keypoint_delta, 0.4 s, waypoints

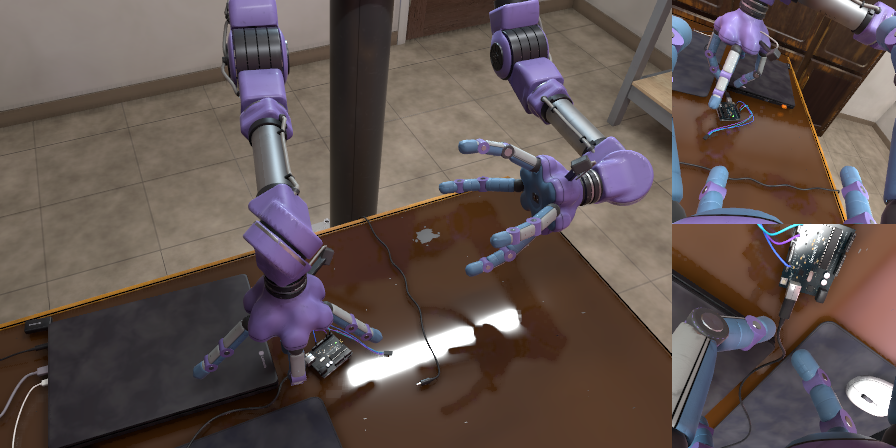R -67 840 493, -1 100 -7, 25 -7 -97, 29, tips 0 -24 179, 142 0 161, 0 24 179, -143 0 160. L 226 678 671, -97 7 -22, -15 -92 35, 195, tips 0 110 179, 110 0 179, 0 -109 179, -110 0 179. Camera 904, 0 73 69, 100 -1 0

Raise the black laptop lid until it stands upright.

R493499491508501497462496488t500500500i505500495m500500500r496500496 L500500500t500500500i500500500m500499500r500500500
